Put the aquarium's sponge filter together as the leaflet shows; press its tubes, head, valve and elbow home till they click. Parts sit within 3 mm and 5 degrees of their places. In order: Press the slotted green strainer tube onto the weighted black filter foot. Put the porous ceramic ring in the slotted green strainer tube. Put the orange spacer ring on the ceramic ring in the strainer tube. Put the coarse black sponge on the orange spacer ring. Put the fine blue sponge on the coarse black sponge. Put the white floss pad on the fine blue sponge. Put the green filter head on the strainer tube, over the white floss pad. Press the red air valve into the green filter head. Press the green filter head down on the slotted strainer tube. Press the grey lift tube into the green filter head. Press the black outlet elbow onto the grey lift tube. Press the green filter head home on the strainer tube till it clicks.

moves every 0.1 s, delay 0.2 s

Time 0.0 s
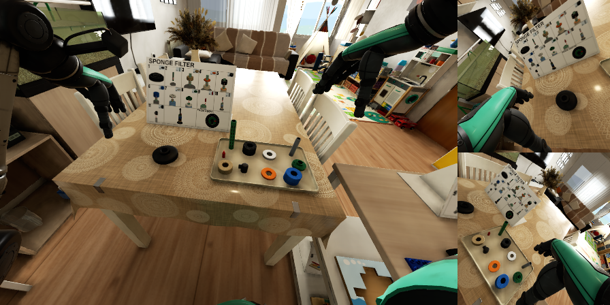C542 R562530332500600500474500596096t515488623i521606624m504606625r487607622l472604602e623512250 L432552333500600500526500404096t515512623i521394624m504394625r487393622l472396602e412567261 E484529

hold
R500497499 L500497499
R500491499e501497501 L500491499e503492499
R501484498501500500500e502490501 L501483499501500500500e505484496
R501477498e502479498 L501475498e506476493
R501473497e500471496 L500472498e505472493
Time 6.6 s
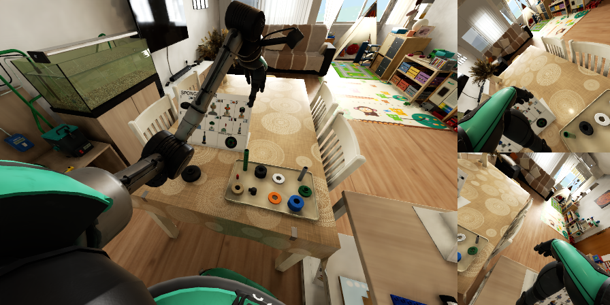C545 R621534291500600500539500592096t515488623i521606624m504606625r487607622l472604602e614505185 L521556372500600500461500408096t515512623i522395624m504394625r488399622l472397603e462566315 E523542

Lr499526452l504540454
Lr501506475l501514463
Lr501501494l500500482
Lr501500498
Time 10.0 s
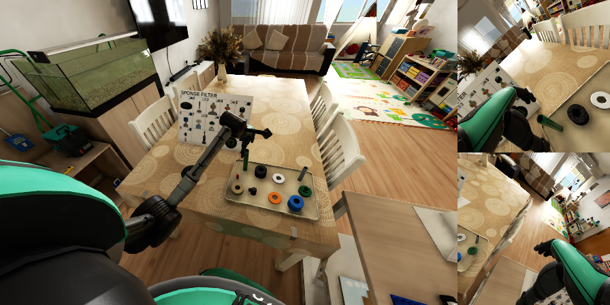C545 R621534291500600500539500592096t515488623i521606624m504606625r487607622l472604602e614505185 L517612370503600505459506409075t515499624i524411625m506407625r490460566l479461559e451596289 E523542

L500519501t500488500i500505500m500512500
L500514501t500494500i500506500m500511500
L500508500t500492500i500509500m500512500
L500504500t500490500i500512500m500512500
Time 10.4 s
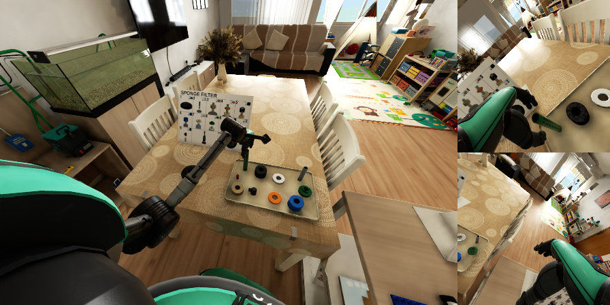C545 R621534291500600500539500592096t515488623i521606624m504606625r487607622l472604602e614505185 L517618371503600505459505409048t515486624i524422625m506422625r490460566l479461559e450597287 E523542

Lt500490500i500512500m500512500
Lt500490500i500512500m500511500
L500500500t500489500i500506500m500505500
Lt500497500i500502500
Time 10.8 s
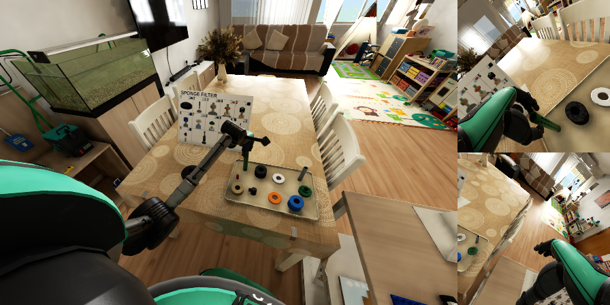C545 R621534291500600500539500592096t515488623i521606624m504606625r487607622l472604602e614505185 L517620371503600505459506409022t515474625i524437626m506438626r490460566l479461559e450597287 E523542

Lt500496499i499504499m500504499r500499499
Lt501492497i498507498m500507497r500500497l500500498
Lt501487496i498508497m500508497l501500497
Lm500506497r500500497
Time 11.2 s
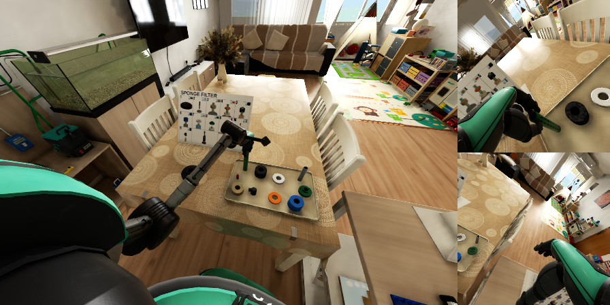C545 R621534291500600500539500592096t515488623i521606624m504606625r487607622l472604602e614505185 L517620371503600505459506409015t515471624i524441625m506441625r490460565l479461559e450597287 E523542

Lt501486496i499508498m500507498r500500497l501499497
L500496500r500500497
L499490499r500500497l500500498
L499482499r500500497l500500498
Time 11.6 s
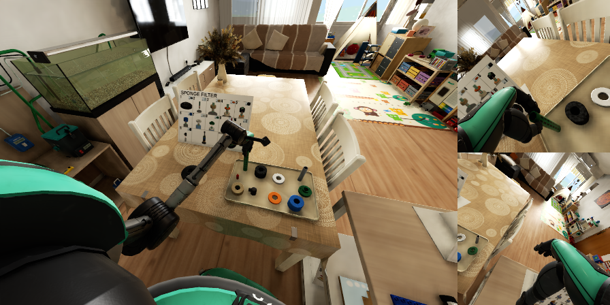C545 R621534291500600500539500592096t515488623i521606624m504606625r487607622l472604602e614505185 L517619371503600505459506409014t515470624i524441626m506441625r490460561l480460555e450597287 E523542

L499476500
L492471500500499500500r500499498l500499498
L480470498500497500500
L466475496500496500500
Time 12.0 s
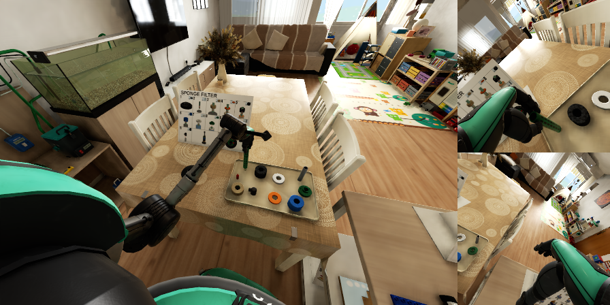C545 R621534291500600500539500592096t515488623i521606624m504606625r487607622l472604602e614505185 L516611371503600505459506409014t515470624i524441626m506442626r491460558l479460553e451596289 E523542

L454484495499494500500r499499499l500499499
L447491495499493500500
L445495496499492500500
L446497497500493500500m500507496r500499499
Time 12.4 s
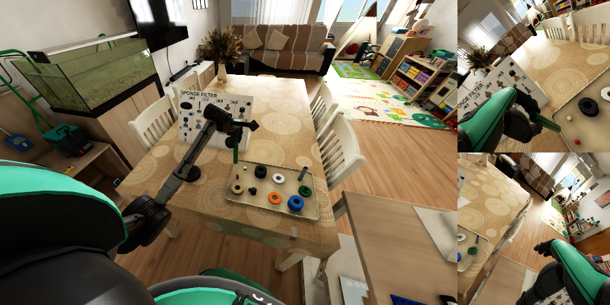C545 R621534291500600500539500592096t515488623i521606624m504606625r487607622l472604602e614505185 L500603369503600505466506406014t515470624i524441626m506442626r490459557l479459551e442597287 E523542

L448498497500493501500
L448501497500493501500
L447504497499492501500
L448507497499492500500
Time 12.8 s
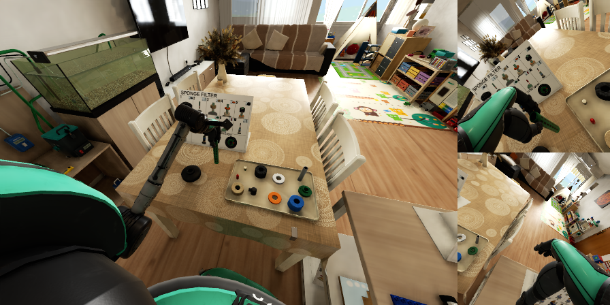C545 R621534291500600500539500592096t515488623i521606624m504606625r487607622l472604602e614505185 L478603368502600506476506403014t515470624i524442626m507442625r490458556l478459551e431598281 E523542

L451507497500491500500
L456510497500493500500
L463513497500496501500
L473516498500498501500
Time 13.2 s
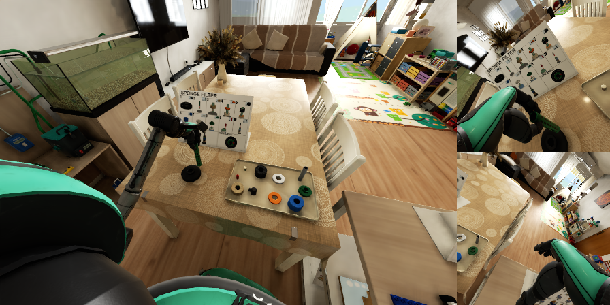C545 R621533291500600500539500592096t515488623i521606624m504606625r487607622l472604602e614505185 L458606367502600506487506401014t515470624i524442626m507442625r490458556l478459551e423599272 E523542

L482515499
L490511499
L496505499
L499502499
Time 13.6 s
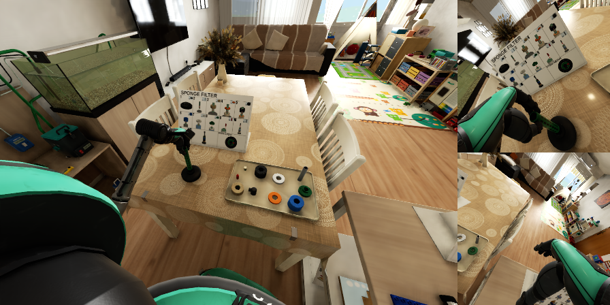C545 R621534291500600500539500592096t515488623i521606624m504606625r487607622l472604602e614505185 L450611366501600506489506401014t515470624i524442626m507442625r490458556l478459551e420599267 E523542

hold
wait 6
L501499501
hold
hold
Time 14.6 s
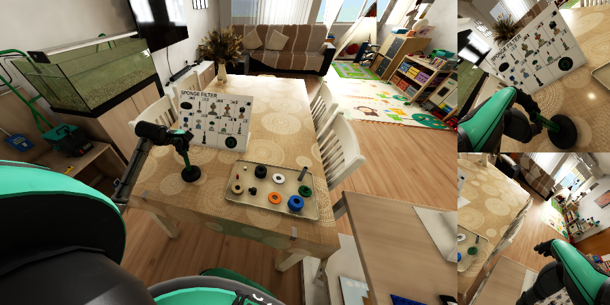C545 R621534291500600500539500592096t515488623i521606624m504606625r487607622l472604602e614505185 L450612366501600506489506401014t515470624i524442626m507442625r490458556l478459551e420599267 E523542

hold
hold
L501499499
L503500498
L502503498
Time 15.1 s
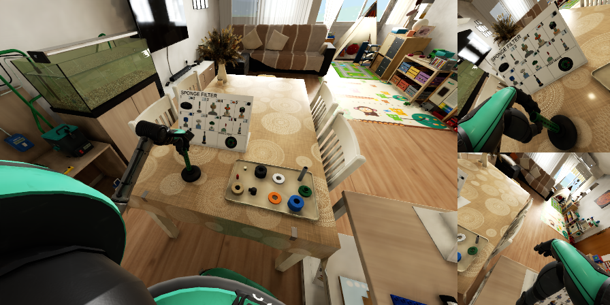C545 R621534291500600500539500592096t515488623i521606624m504606625r487607622l472604602e614505185 L450612366501600506489506401014t515470624i524442626m507442625r490458556l478459551e420599267 E523542

L501505499
L499505500500500499500
L498505500499500498500
L496505500499500497500
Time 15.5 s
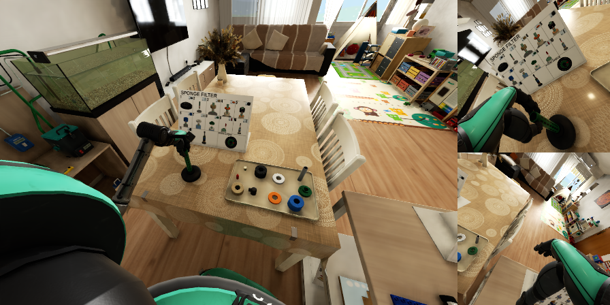C545 R621534291500600500539500592096t515488623i521606624m504606625r487607622l472604602e614505185 L451613366501600505489506401014t515470624i524442626m507442625r490458556l478459551e420599266 E523542

L496505501499500497500
L497504501
L499502500500500499500
L501500500500500501500
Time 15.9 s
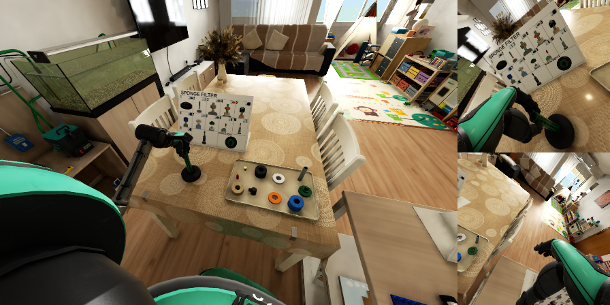C545 R621534291500600500539500592096t515488623i521606624m504606625r487607622l472604602e614505185 L450615366505600504489505401014t515470624i524442626m507442625r490458556l478459551e420599265 E523542

hold
L501500500i499507497m499506498r500499499l500499500
hold
hold
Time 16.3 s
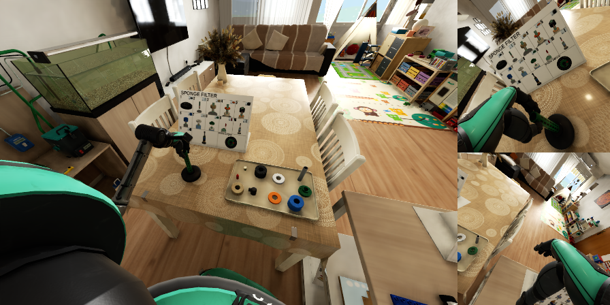C545 R621534291500600500539500592096t515488623i521606624m504606625r487607622l472604602e614505185 L450615366504600504489505401014t515470624i524442626m507442625r490458556l478459551e420599266 E523542

hold
L500503500
L500505500
L500507500
L500508500
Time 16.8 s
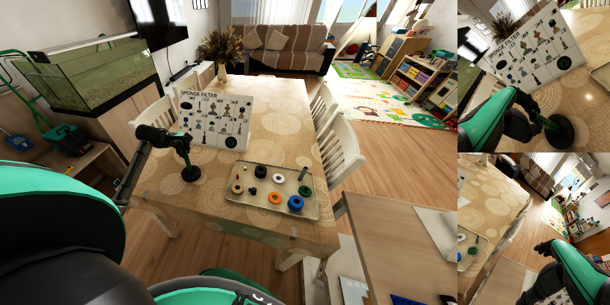C545 R621534291500600500539500592096t515488623i521606624m504606625r487607622l472604602e614505186 L450615366504600505489505401013t515470624i524442625m506442625r490457556l478458551e420599265 E523542

hold
hold
L500504501
L500501501
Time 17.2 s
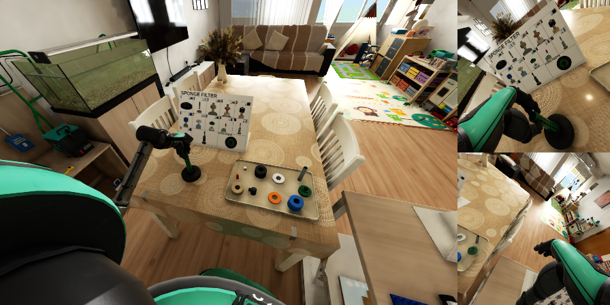C544 R621534291500600500539500592096t515488623i521606624m504606625r487607622l472604602e614505186 L450616366504600505489505401013t515471624i524442625m506442625r490457556l478458551e420599265 E523542

L500500501
hold
hold
hold
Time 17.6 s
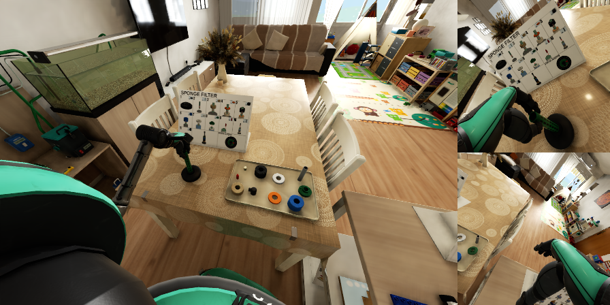C545 R621533291500600500539500592096t515488623i521606624m504606625r487607622l472604602e614505186 L450616366504600504489505401013t515471624i524442625m506442625r490457556l478458551e420599266 E523542

Lt500493498i499503499m500503499
L499501500t500501500i500501500m500501500
Li500499500m500499500
Lt500501500i500498500m500498500
Lt500501500i500497500m500497500
Lt500502500i500497500m500497500
Lt500508500i500490500m500489500r500500503l501502502
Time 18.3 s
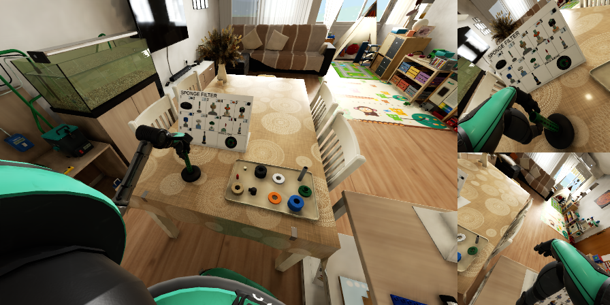C545 R621534291500600500539500592096t515488623i521606624m504606625r487607622l472604602e614505185 L450616366504600504489505401018t515473624i524440625m506440625r490457556l478458551e420599265 E523542

Lt500513500i500485500m500484500r500501504l500501503
Lt500509500i500487500r500502507l501502506
L500499500t500503500l500501504
Lr500499503
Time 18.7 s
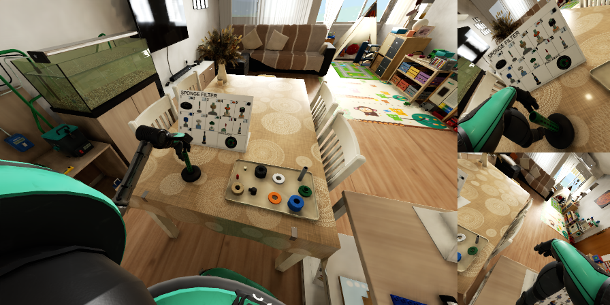C545 R621534291500600500539500592096t515488623i521606624m504606625r487607622l472604602e614505185 L450616366504600504489505401044t515484624i524425625m506425625r490459560l478460555e420599265 E523542

Lr500500502l500500502
Lr500500502
Ll500500502
Lr500501501
L499500500r500501501
Ll501501501
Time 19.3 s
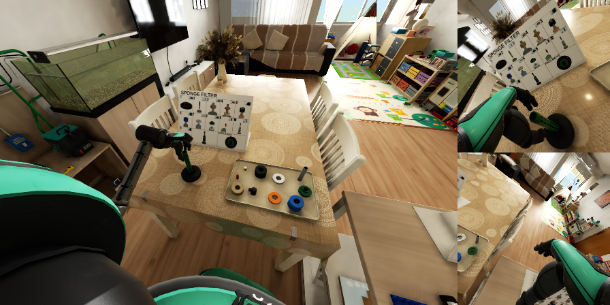C545 R621534291500600500539500592096t515488623i521606624m504606625r487607622l472604602e614505185 L450616366504600504489505401046t515484624i524423625m506423625r490460566l478460559e420599265 E523542

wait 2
L500490500
L500481500
L500476500
L501479500
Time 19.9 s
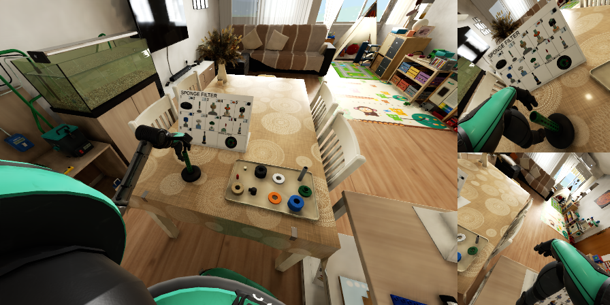C545 R621534291500600500539500592096t515488623i521606624m504606625r487607622l472604602e614505185 L449613366504600504489505401046t515484624i524423625m506423625r490460566l479461560e420599266 E523542

L500487500
L500494500
hold
hold
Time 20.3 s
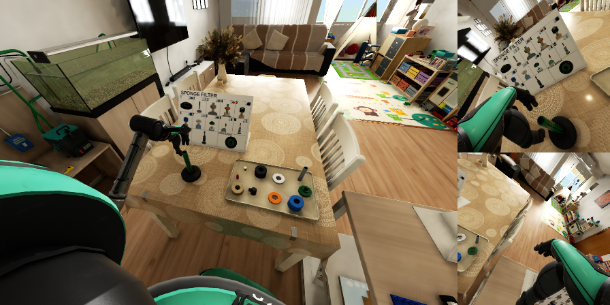C545 R621534291500600500539500592096t515488623i521606624m504606625r487607622l472604602e614505185 L449607366504600504489505401046t515484624i524423625m506423625r490460566l479461560e419598269 E523542

hold
Lt500501500i499498500
Lt500507501i498491502m500509497
Lt500517501i496482501m499525480
Lt500523499i493477498m500531460
Lt500520498m500519461
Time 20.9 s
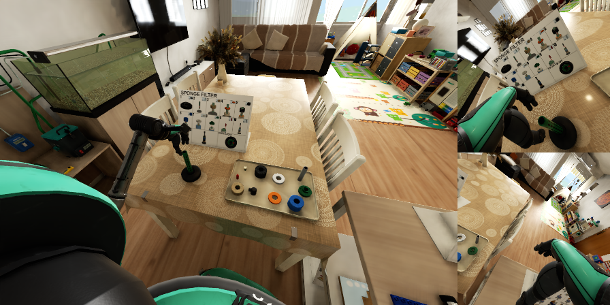C545 R621534291500600500539500592096t515488623i521606624m504606625r487607622l472604602e614505185 L450607366504600504489505401050t515488625i523416627m506430623r490460566l479461560e419598269 E523542

Lt500512498i496490498m501506474
Li498496499
Lm501501495
hold
